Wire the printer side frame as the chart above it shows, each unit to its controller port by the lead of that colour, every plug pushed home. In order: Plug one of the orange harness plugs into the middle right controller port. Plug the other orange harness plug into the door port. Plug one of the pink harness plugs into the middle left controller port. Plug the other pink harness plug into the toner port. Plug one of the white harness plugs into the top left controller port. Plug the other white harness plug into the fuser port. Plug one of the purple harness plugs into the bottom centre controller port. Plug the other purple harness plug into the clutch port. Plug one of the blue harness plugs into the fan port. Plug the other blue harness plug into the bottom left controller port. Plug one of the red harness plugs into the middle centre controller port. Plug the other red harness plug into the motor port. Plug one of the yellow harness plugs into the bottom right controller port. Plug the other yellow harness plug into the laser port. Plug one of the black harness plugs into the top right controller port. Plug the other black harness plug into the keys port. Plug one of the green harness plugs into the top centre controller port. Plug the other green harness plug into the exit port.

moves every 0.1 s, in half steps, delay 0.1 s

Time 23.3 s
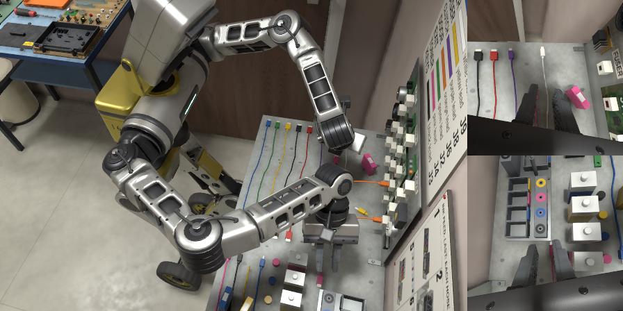C554 R536713325495585448401500510022e474661320 L560712412526582551589500455023e524648451

R495554510502522499500e519522511 L489558502500478500500
R501550504500508500500 L496552501
R501530502 L498532501
R500512500
hold
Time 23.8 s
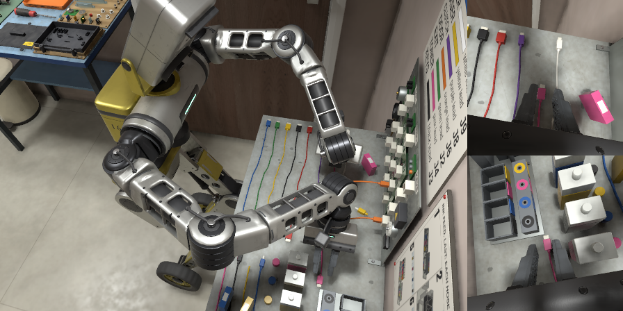C554 R536724327488586450403500524022e479665323 L558724413519582554594500467023e526656448

hold
R499512498498500501500 L501512502500502500504
R498526497496500501500 L501528502500504500500
R498538497492502503500 L501540502500506500500
R499540496492502503500 L500540500500506500500
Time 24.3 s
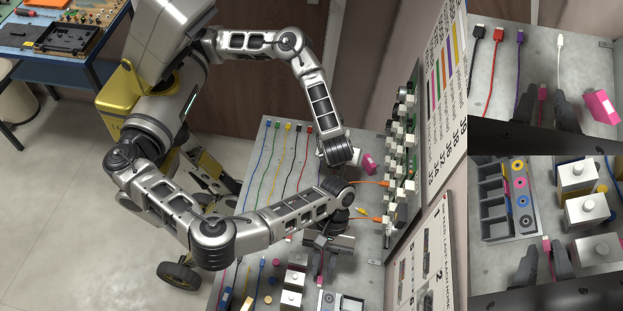C554 R535728326487584448403500524022e479666323 L558728413520582554594500465027e526657448

R501532497494500502500 L500532500500504500500
R499520498496500501500 L502520499500504500500
hold
R500502500 L500502500500500500503
hold
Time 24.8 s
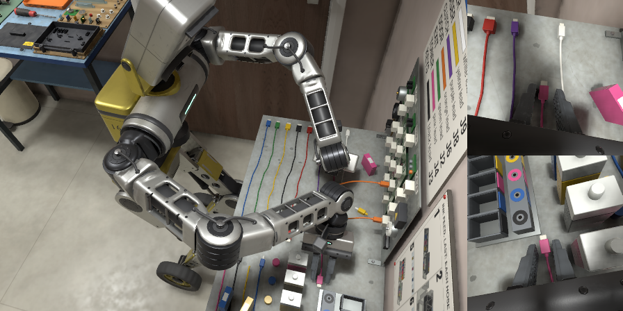C554 R535733326486582444403500525022e481669324 L558733413522582553593500462028e527661447

R500500500500500500478 L500500500500500500470
hold
L500500500
hold
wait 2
R500472500 L500472500
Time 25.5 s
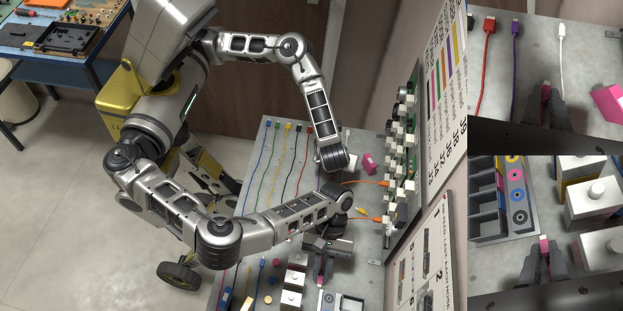C554 R535733326486582444403500525012e481669324 L558733413522582553593500462012e527661447

R500440500 L500438500
R500406500e488446500 L500404500e487444509
R499392503500496500500e485418510 L503394501500504500500
R503402515500474500500e480416510 L506420506500524500500
R508424531500454500500e475438502 L507460514501544502500
